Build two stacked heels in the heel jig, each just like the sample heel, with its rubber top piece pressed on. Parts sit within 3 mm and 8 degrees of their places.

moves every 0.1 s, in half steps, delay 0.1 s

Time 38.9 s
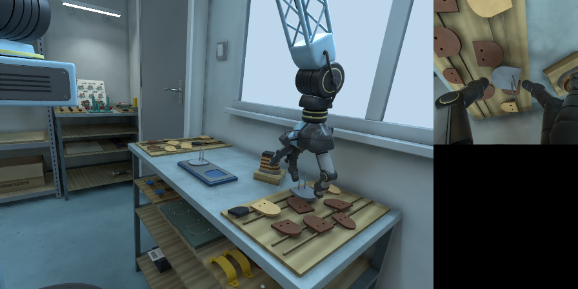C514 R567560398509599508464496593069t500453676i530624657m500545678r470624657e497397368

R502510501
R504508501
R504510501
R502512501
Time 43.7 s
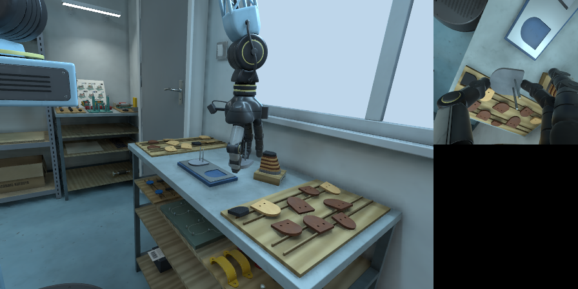C514 R518548404505600502542496590062t500456676i530595676m500541678r470595676e471372391

R459514557499528504500e484506564
R462516562501526504500e486510567
R465516565501526504500e484512564
R470520562499526504500e488516559
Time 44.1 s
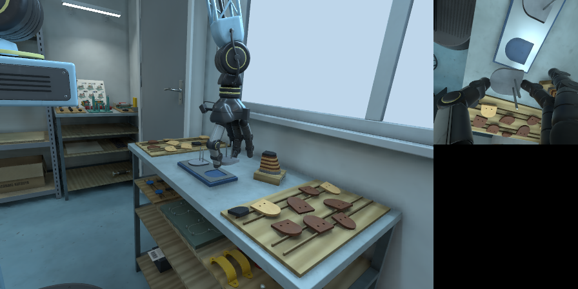C514 R509550415502600501562498579061t500456676i530595676m500541678r470595676e468373404

R473528559499524502500e495522555
R481534547501518502500e507526543
R491540526502510501500e521532529
R499538512e525530513
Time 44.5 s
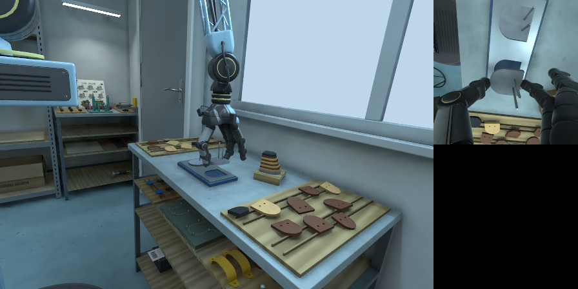C514 R503556428500600500575500566061t500456676i530595676m500541678r470595676e467378417

R499530504500500500500e524524504
R500518500e515514498
Re507506498
hold
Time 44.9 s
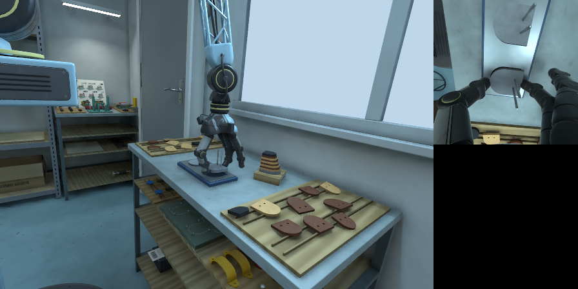C514 R503563429500600500576500565061t500456676i530595676m500541678r470595676e471383419

hold
hold
R498502499
R499502498
R499502496
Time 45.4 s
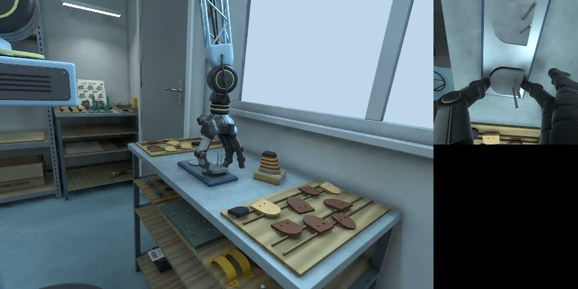C514 R503563429501600500576499565061t500456676i530595676m500541678r470595676e471383419

R499504496
hold
R501504498
hold
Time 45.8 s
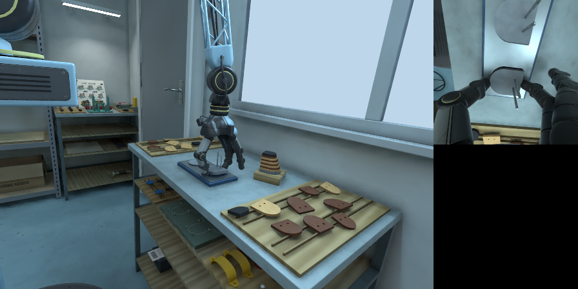C514 R503564429500600501576499565061t500456676i530595676m500541678r470595676e472384419

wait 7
R500502500
hold
R500500500
hold
hold
hold
hold
hold
Rt500506499m500491499
Rt500502500m500497500
Rt500499500m500501500
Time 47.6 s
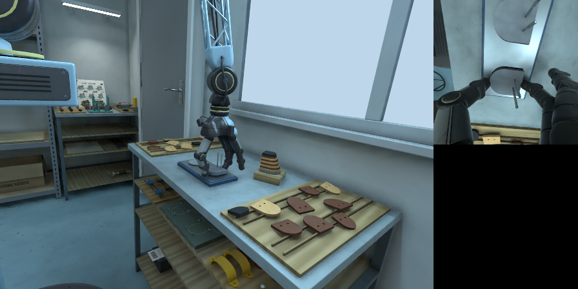C514 R503564429500600500576499565062t500456676i530595676m500541678r470595676e472384419

hold
Rt500499500m500501500
Rt500499500
Rt500496500m500503500
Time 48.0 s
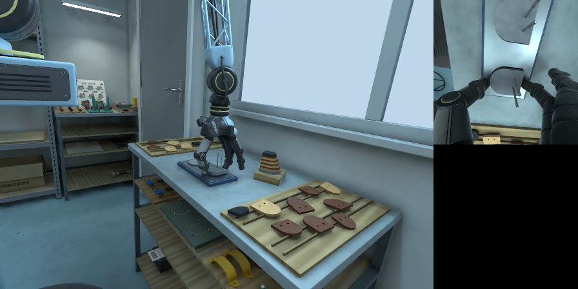C514 R503564429500600501576499565065t500455676i530595676m500543678r470595676e472384419

Rt500494500i500511494m500506500r500511494
Rt500494500i500520489m500507500r500517491
Rt500497500i500520488r500517490
Rt500499500i500515490m500504500r500516489
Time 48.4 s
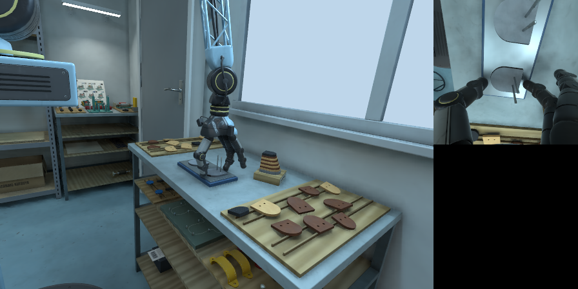C514 R503564429501600501576499565075t500450676i530608669m500548678r470607670e473384419

Rt500501500i500512491r500514489
Rm500499500r500511492
Ri500506495m500498500r500507495
hold
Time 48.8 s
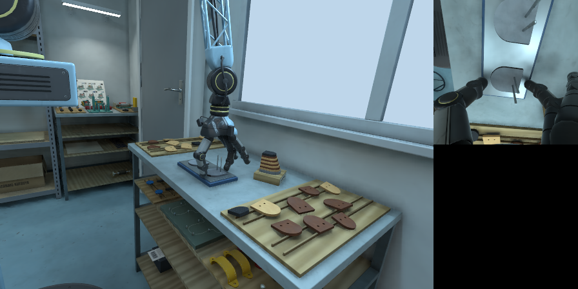C514 R503564429501600501576499565077t500450676i530622659m500550678r470623658e473384418

R500498500t500502500
R500490500t500505500i500501499m500495500
R501478498m500495500r500501499
R502460501t500505500m500495500
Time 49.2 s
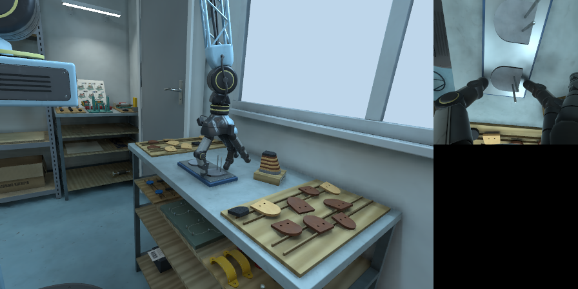C514 R503563429500600501576499565071t500452676i530624657m500547678r470623658e472383418

R502444499t500501500m500499500
R505436489t500504499i500499502m500495499r500500499
R513442475t500502500i500501500m500498500r500502498
R527464456m500498500r500502498
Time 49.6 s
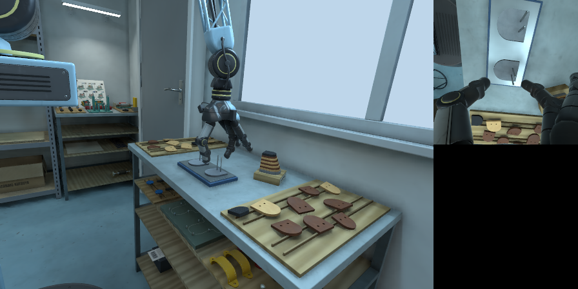C514 R504551427501600501576499565063t500456676i530624657m500542678r470621660e464375415

R541486441t500505499i500497503m500494499r500502498
R545498434500500500500t500501500i500499500m500499500r500505496
R544502429
R544500425i500503497
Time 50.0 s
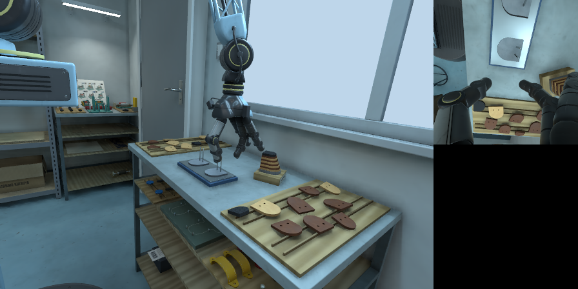C514 R512548414501600501576499566057t500458675i530622660m500539678r470621660e466372406

R546500423t500499500i500503497r500503497
R550502423i500503497
R553504421i500503497
R550506423500498500500i500503497
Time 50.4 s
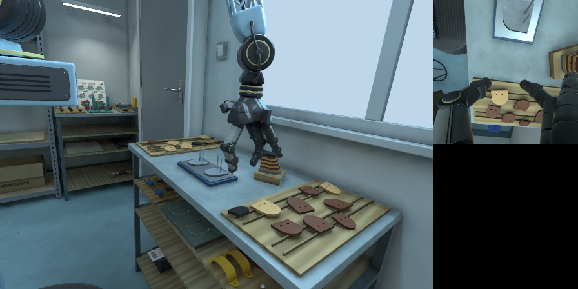C514 R523548397501600501576499566060t500457676i530619662m500540678r470623659e473374394

R547506426i500503497
R541516435
R531528446i500506494
R522542467
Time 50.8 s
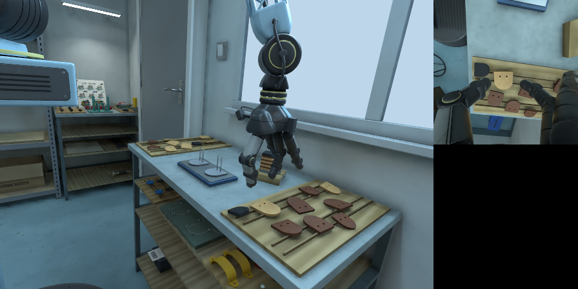C514 R532551382500600501575499566060t500457676i530617663m500540678r470622659e480378383

R511546482
R505538495
R500524500
R500510500
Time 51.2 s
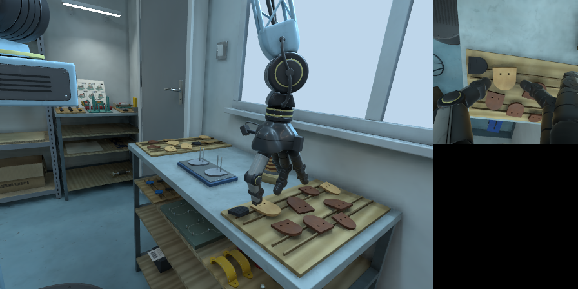C514 R535560378500600501575499566060t500457676i530619662m500540678r470622659e487385379

R500502500
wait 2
R500500500
R500506500498500499500
R500510500498502499500
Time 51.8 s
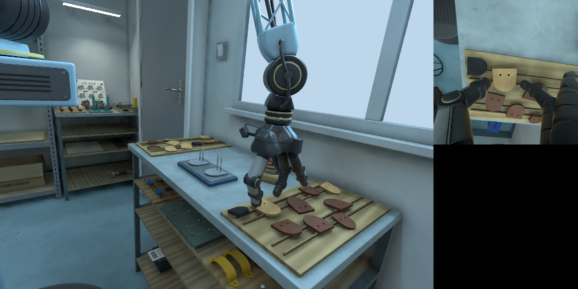C514 R535560378501600501575499566060t500457676i530619662m500540678r470622659e488386380

R500512500
R500512500
R501512498500502500500
R501510498e506510510
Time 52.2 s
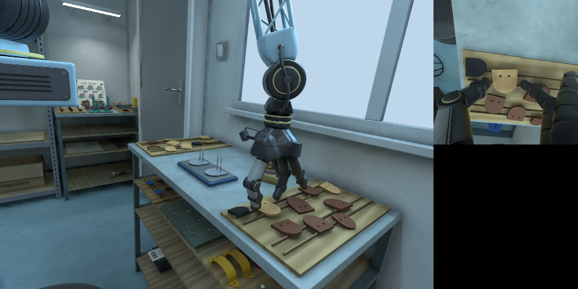C514 R535563378501600500576499566060t500457676i530619662m500540678r470622659e489387381

R501510498e505508512
R500510500e507508506
R500510500e506508502
R500510500e506508500
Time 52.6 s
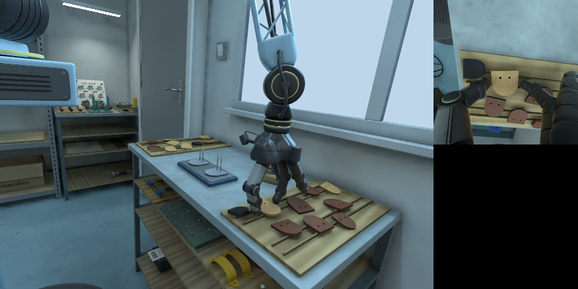C514 R535565378501600500576499565060t500457676i530619662m500540678r470622659e490389382

R498508499e504506499
R500500500
hold
hold
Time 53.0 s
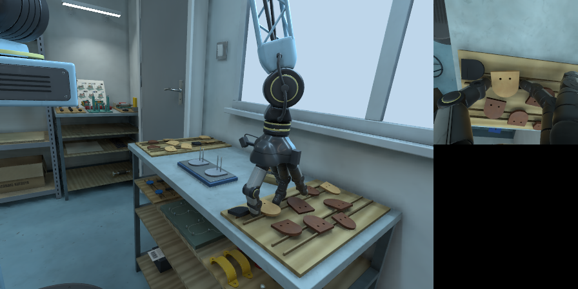C514 R535567378501600500576499565060t500457676i530619662m500540678r470622659e491390382

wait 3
Rt500501500m500499500r500502498
R498500499t500504500m500496500
Rt500505500m500495500
Rr500503497
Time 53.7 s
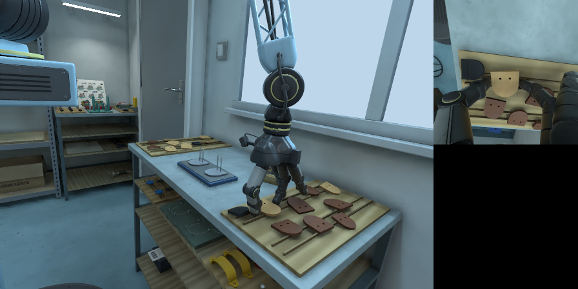C514 R535566378501600500576499565059t500458676i530619662m500540678r470621660e491390382

Rt500501500m500499500
Rt500503499i500505496m500495499r500502498
Rt500505499i500501500m500490498r500498501
Ri500495504r500494505
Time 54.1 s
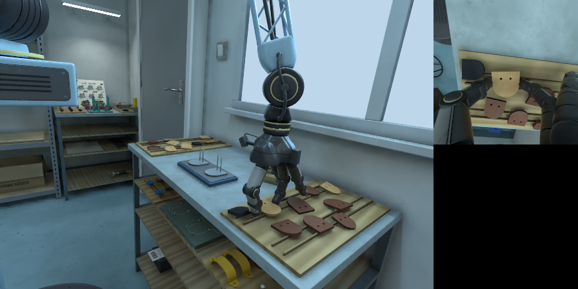C514 R535566378501600500576499565054t500460676i530620661m500538678r470620661e491390382

Rt500506499i500491507r500493505
Ri500492506r500495504
Ri500492506r500495503
Ri500494504r500494504
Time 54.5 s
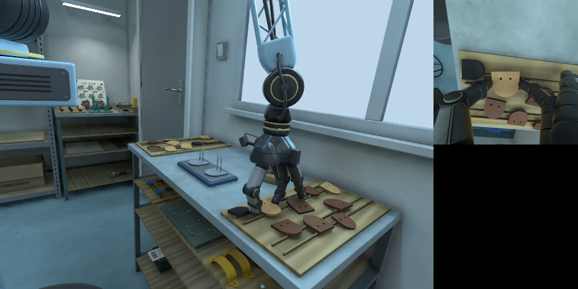C514 R535566378501600500576499565053t500461676i530612667m500537678r470612668e491390382

R500498500
R500494500r500494503
R500488500i500498501r500496502
R500484500i500497502r500496502
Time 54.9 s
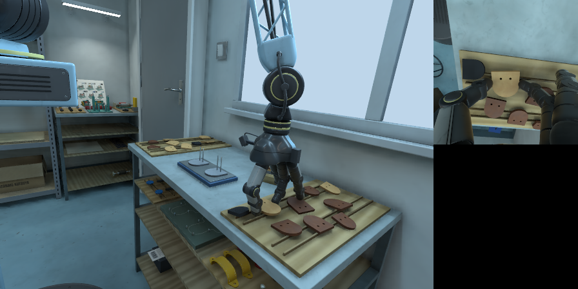C514 R535566378501600500576499565053t500461676i530607671m500537678r470604672e491390382

R500480500i500497502r500495503
R500480500
R500484500
R500490500
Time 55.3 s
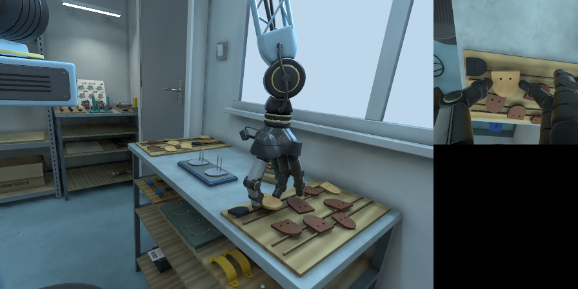C514 R535562378501600500576499565053t500461676i530604673m500537678r470600675e488387382

R500494500
hold
hold
R499494504498504499500
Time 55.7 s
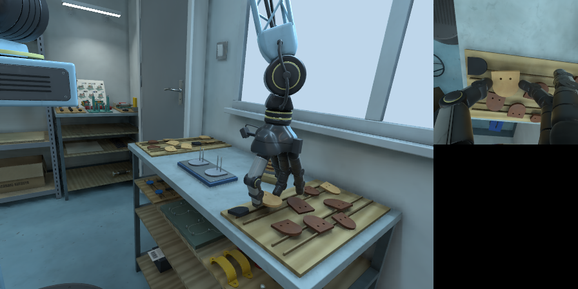C514 R535560378501600500576499565053t500461676i530604673m500537678r470599675e487386382

R496488507500510500500
R493476511500516500500
R492464512499522502500
R488456520499528502500
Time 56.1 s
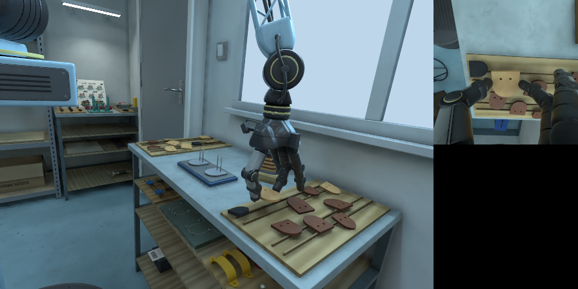C514 R534557379501600500582500557053t500461676i530604673m500537678r470599675e485384385

R484456527500532500500
R479466530500534500500
R476480535499534502500
R475490537499534502500
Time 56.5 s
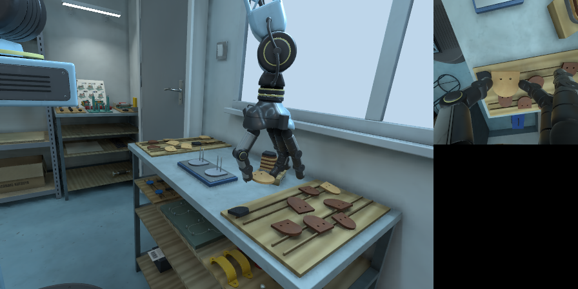C514 R530548385500600500593500535053t500461676i530604673m500537678r470599675e477377392

R475496537499534502500
R475498537499534502500
R475496537500534500500
R477496537500532500500
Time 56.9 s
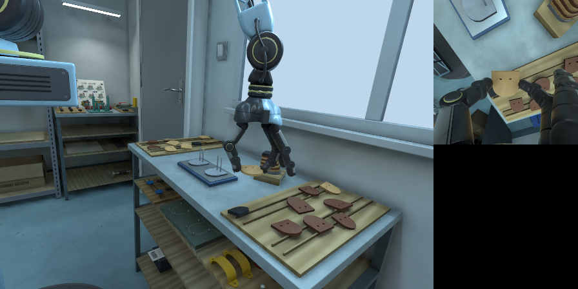C514 R525547394499600499600501510053t500461676i530604673m500537678r470599675e473376401

R478496535500532500500
R477496539501534502500
R476496543502534501500
R475498545500534500500
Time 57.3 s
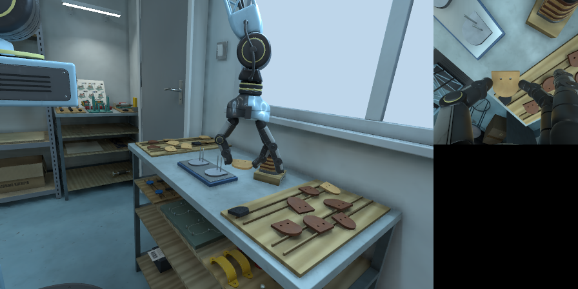C514 R520546402499600500599501484053t500461676i530604673m500537678r470599675e468375409

R476498543500534500500
R476498543500534500500
R476496543500534500500
R476496543501534502500
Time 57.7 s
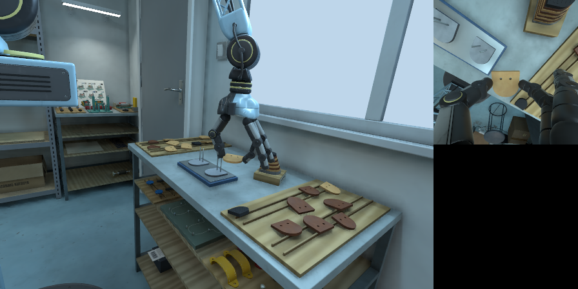C514 R514546412499600500591501458053t500461676i530604673m500537678r470599675e462374417

R478498542501532502500
R479498538500532500500e469504543
R476498541500534500500
R477500539500534500500
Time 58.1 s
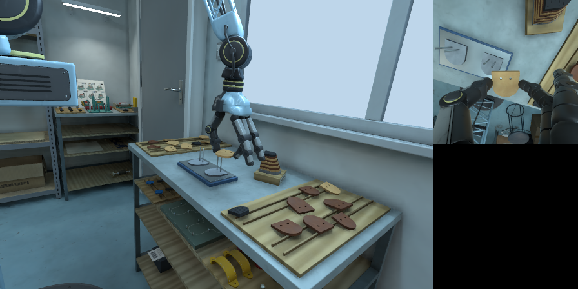C514 R509545421499600501577502436053t500461676i530604673m500537678r470599675e456375426

R481504532500534500500
R486512529500530500500
R489520526500524500500
R493520519502518501500
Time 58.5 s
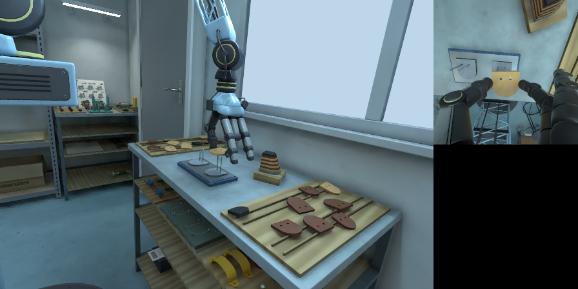C514 R505547428499600501559502420053t500461676i530604673m500537678r470599675e451376433

R495514511502510501500
R497508503500504500500
R499502502
hold
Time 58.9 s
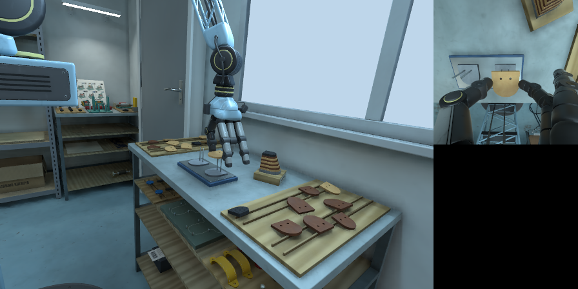C514 R504550430499600502553502415053t500461676i530604673m500537678r470599675e451379436

hold
hold
R498502501
R494502500
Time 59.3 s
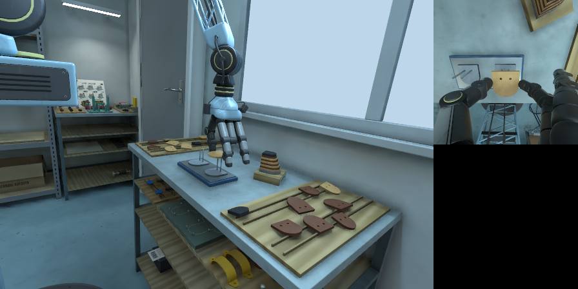C514 R505550430499600502554502416053t500461676i530604673m500537678r470599675e451379436

R494502500
R494500500
R496502499
hold
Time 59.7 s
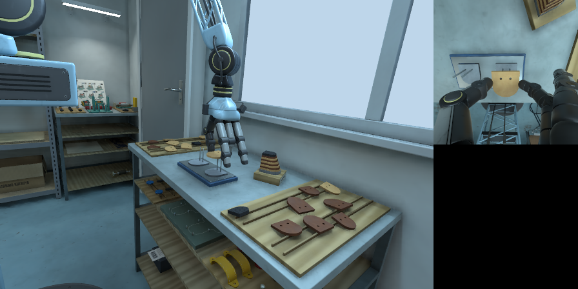C514 R503550430499600502554502416053t500461676i530604673m500537678r470599675e451379436

R502502499
R502502499
R500504500
R500506500499502498500
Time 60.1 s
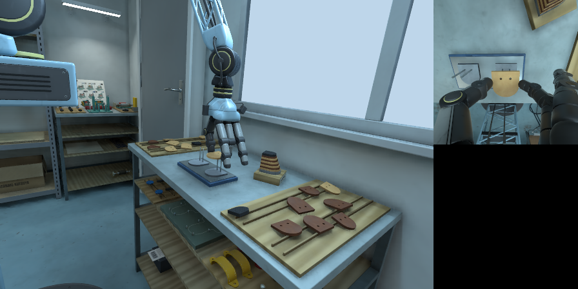C514 R503551430499600502554502416053t500461676i530604673m500537678r470599675e452379436

R500506500
R500504500500500500500
R500504500
R500506500
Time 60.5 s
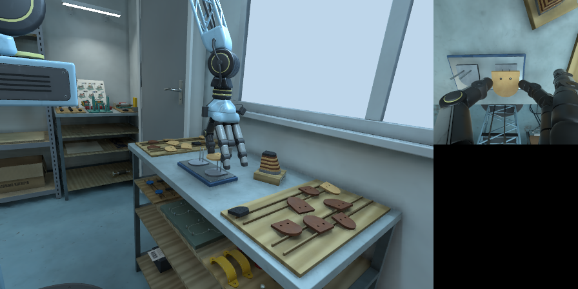C514 R503552430500600501553501415053t500461676i530604673m500537678r470599675e452380437

R500506500
R500506500
hold
R498500499
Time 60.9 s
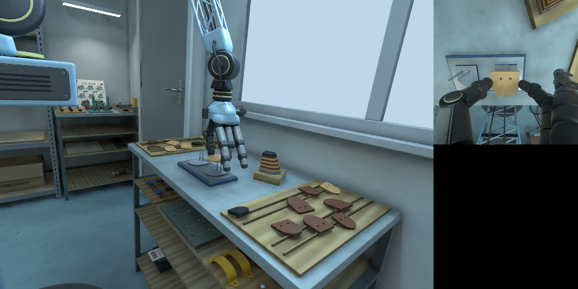C514 R503553430499600501553501415053t500461676i530604673m500537678r470599675e453380437

hold
hold
R500502500
R500506500
R500508500
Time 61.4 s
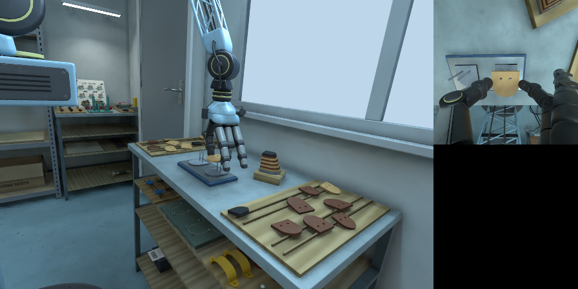C514 R503554430500600501553501415053t500461676i530604673m500537678r470599675e453380436

R500510500
R499510498
R499508498
R501508498
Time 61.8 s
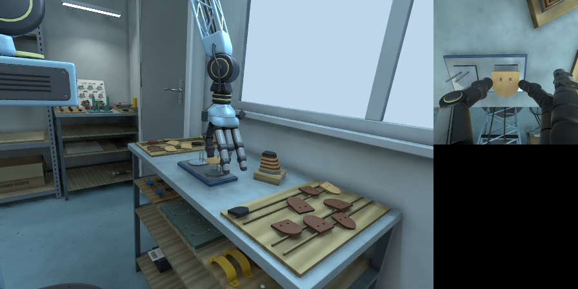C514 R503556430499600501553501415053t500461676i530604673m500537678r470599675e455382437

R500510500
R499510502
R500508500
R501510498
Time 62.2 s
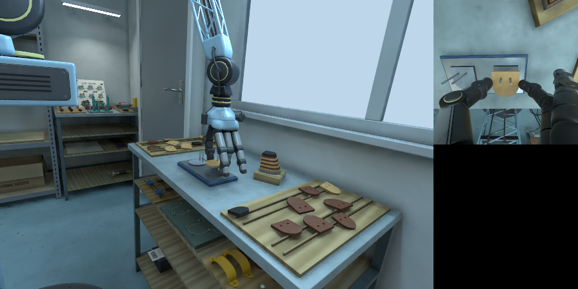C514 R503558430499600501553501415053t500461676i530604673m500537678r470599675e457383437

R500510500
R500510500
R500510500
R502512501
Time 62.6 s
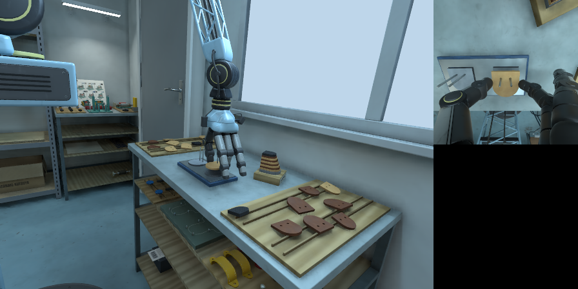C514 R503560430499600501553501415053t500461676i530604673m500537678r470599675e459384437

R502510501
R500508500
R500508500
R500510500
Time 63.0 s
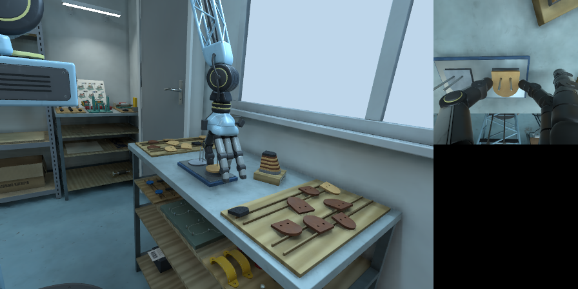C514 R503562430499600501553501415053t500461676i530604673m500537678r470599675e461386436

R500508500
hold
R501502498
R500504500
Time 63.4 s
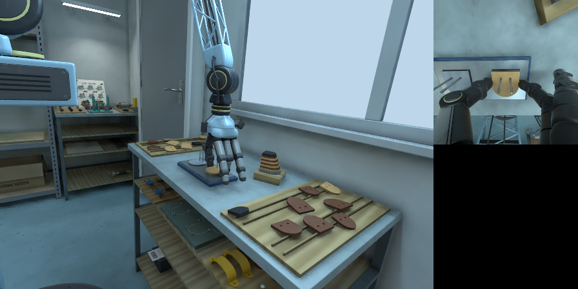C514 R503564430499600501553501415053t500461676i530604673m500537678r470599675e462387436

R502504501
R502502501
R500500500
hold
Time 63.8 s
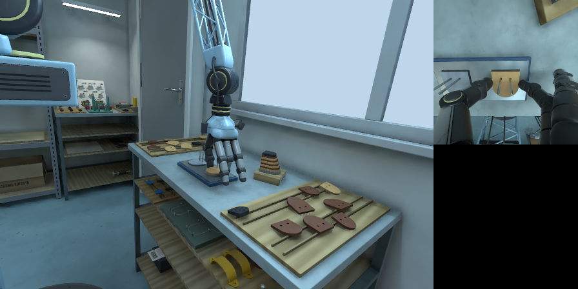C514 R503564430500600501553501415053t500461676i530604673m500537677r470599675e462388436

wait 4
Rt500503500m500496500
Rt500500499m500499500
Rt500499500m500501500
hold
Rt500499500m500501500
Rt500499500m500502500
Rt500495500i500501499m500506500r500502499
Rt500494500i500511493m500508500r500513492
